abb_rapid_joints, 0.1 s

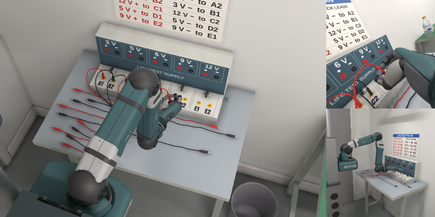R joints 9 63 122 -89 73, 616 -48 132, 85 45 -26, 50 -85 17, 0, tips 18 36 106, 18 56 107, 7 46 62. Torso joints 706. Base. Camera -316 -374 1517, 52 20 -83, 36 -93 0
MoveAbsJ [8.7,63.0,122.2,-89.2,72.6], vmax, fine, tool0;
g_MoveTo 0.0;
Set_thumb [17.7,36.3,106.0];
Set_index [18.5,56.3,107.4];
Set_middle [6.6,45.6,62.4];
Set_torso [706.0];
Set_base [0.0,0.0,0.0];

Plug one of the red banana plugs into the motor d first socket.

MoveAbsJ [8.2,67.7,114.1,-89.5,81.4], vmax, fine, tool0;
Set_thumb [19.7,48.3,100.0];
Set_index [21.5,44.3,99.4];
Set_middle [6.6,45.6,62.7];
